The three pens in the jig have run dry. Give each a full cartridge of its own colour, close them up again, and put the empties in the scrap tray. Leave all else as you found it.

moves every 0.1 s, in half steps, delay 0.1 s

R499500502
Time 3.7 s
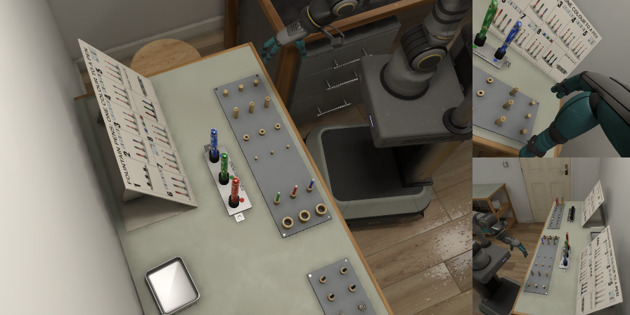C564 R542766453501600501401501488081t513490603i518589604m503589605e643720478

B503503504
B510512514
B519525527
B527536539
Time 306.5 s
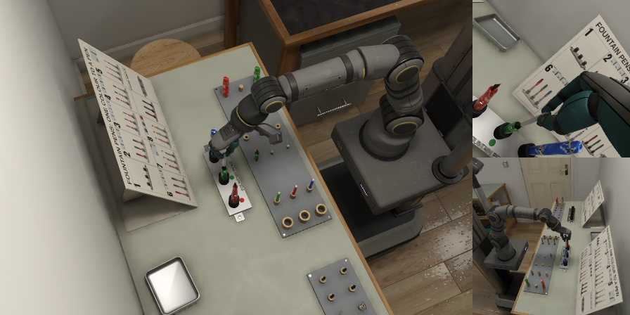C564 R504781390500600501408501461000t512530605i514546606m505537555e601736429

R459476448
R464478434499500504500
R475484425496500507500t502508498m500501499
R488490417494500513500
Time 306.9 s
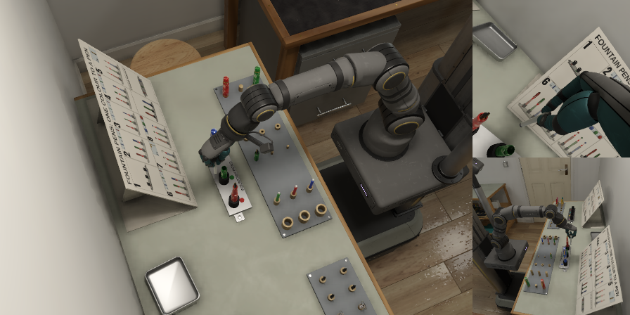C564 R498777382500600501408501461000t512530605i514546606m505537555e593739427

R499496414493500515500
R504498411493500517500
R506500412493500517500
R507500410493500517500
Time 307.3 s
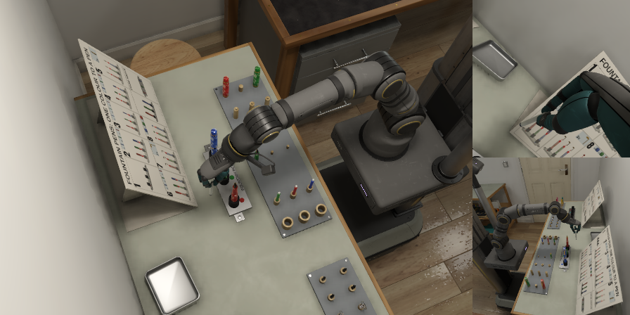C564 R498777368493600498408492461000t513530605i514546606m505538554e591741422

R507500408493500517500
R502504411490500518500
R495510419489500522500
R484520428487500528500
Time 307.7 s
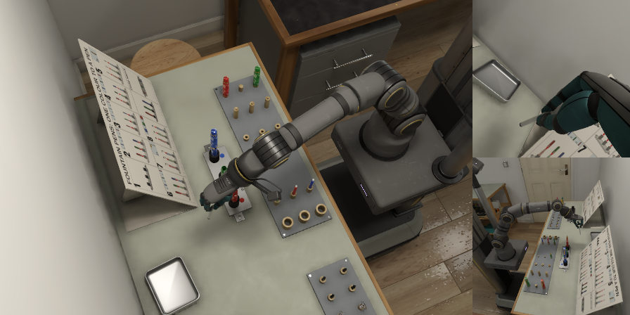C564 R498777354483598494409482462000t513530605i514546606m505538554e591742417

R473530437486500531500
R466538441486500533500
R461538444485500535500
R460542446485500535500
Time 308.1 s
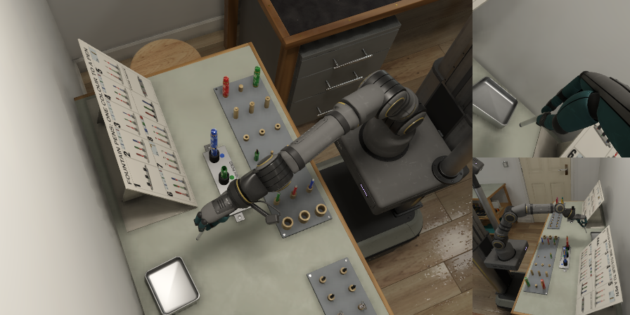C564 R494782343468594488413465464000t513530605i514545606m505538554e591744412

R461542448485500535500
R464544453486498533500
R465544456487498529500
R466544460487498528500
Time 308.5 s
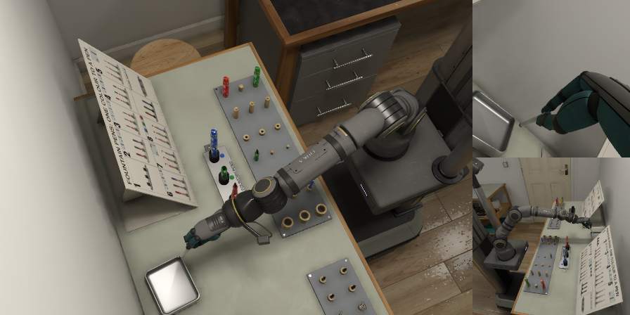C564 R487789335451585481421448467000t513530605i514545606m505538554e592749401

R461546463489500524500
R458552466490500524500e524642382
R457558470490500524500
R465562472491498522500
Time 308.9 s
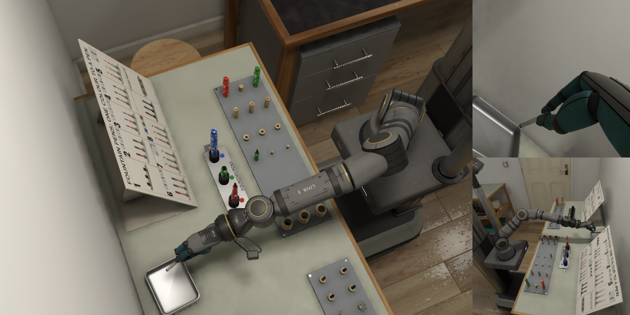C564 R480798330441578476428437471000t513531605i514545606m505538554e596763384

R477556478
R485548487
R491536495i501494498
R494526500t501505498i501495499m500499501
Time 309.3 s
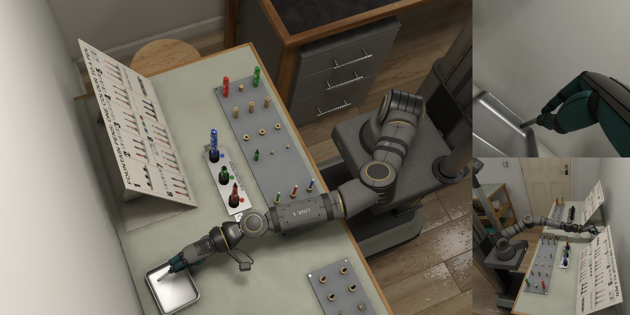C564 R476806326436572473434431472000t513531605i514545605m505538554e596784375

Rm500499502
hold
Rt500505499m500500502
hold
